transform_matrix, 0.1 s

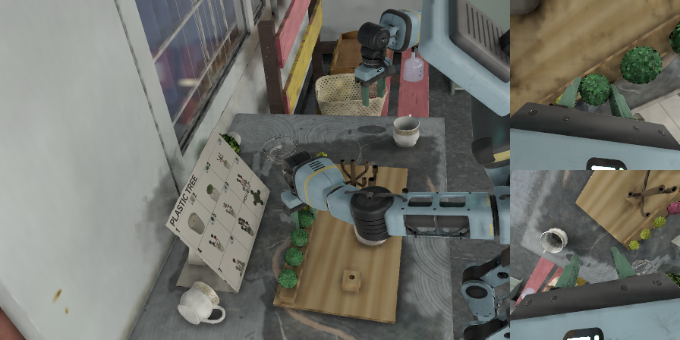R 449 -326 272, 0 0 -100, 61 79 0, 56. L 614 30 69, 0 0 -100, 72 70 0, 50. Base. Camera 315 1057 1164, 30 -71 -63, -95 -27 -14
right matrix: -0.792 0.611 0.002 0.449 0.611 0.792 0.003 -0.326 0.000 0.003 -1.000 0.272; gripper: 0.056
left matrix: -0.699 0.715 0.000 0.614 0.715 0.699 0.000 0.030 0.000 -0.001 -1.000 0.069; gripper: 0.050
base: 0.000 0.000 0.000

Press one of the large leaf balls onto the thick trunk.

left matrix: -0.699 0.715 -0.001 0.614 0.715 0.699 0.001 0.030 0.002 0.000 -1.000 0.088; gripper: 0.039
